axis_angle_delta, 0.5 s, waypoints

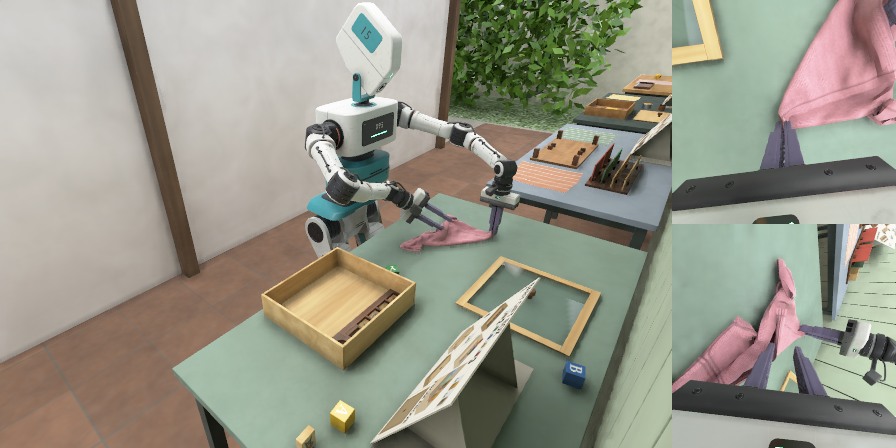R 459 17 68, 66 54 -53, 41 33 85, 36. L 600 153 27, 0 0 -100, -100 -2 0, 3. Base. Camera 1051 -1226 801, -60 64 -48, 74 67 -3

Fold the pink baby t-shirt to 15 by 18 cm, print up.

right position: 0.3 0.8 -0.5; gripper: 1.8
left rotation: -0.22 0.11 -0.97 0.1; gripper: 0.1
base: 0.0 0.0 0.0
